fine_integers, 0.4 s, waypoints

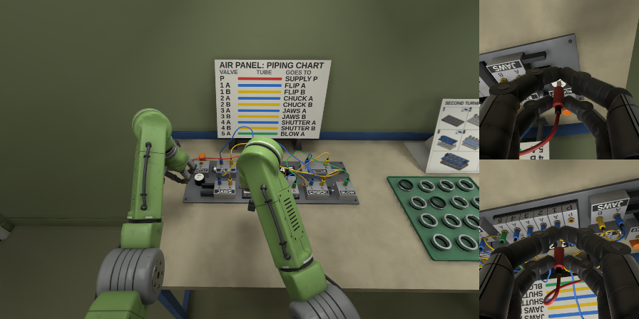R 551 -49 188, 45 -4 -89, 17 98 5, 0, tips 18 -5 146, 18 7 146, -18 11 147, -18 -13 147. L 602 184 169, 24 -7 -97, 26 97 -1, 0, tips 18 7 146, 18 -5 146, -18 -12 147, -18 12 147. Base. Head 0 46. Camera 115 1 745, 70 0 -72, 0 -100 0
55084,-4941,18777,2495,26574,97,0,1840,-484,14626,1842,737,14605,-1842,1110,14674,-1842,-1250,14692,60208,18417,16922,3717,28623,-574,0,1824,713,14561,1842,-543,14570,-1842,-1208,14675,-1842,1176,14712,0,0,0,5,7979

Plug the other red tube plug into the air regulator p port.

59606,-878,12548,6227,25988,-1821,0,1840,-69,14456,1842,190,14419,-1842,333,14369,-1842,-412,14392,60183,18290,16959,3720,28622,-582,0,1823,412,14411,1842,-78,14351,-1842,-349,14324,-1842,324,14332,6,0,1,5,7986
